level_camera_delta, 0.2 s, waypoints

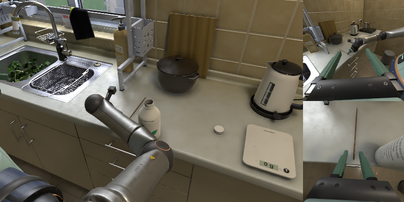R -131 628 679, 24 81 54, 91 0 -41, 36. L -442 345 532, 93 24 26, 28 -5 -96, 80. Camera 666, -1 61 79, 100 1 0

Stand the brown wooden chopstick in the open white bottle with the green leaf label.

R500500500500500500500 L500500500
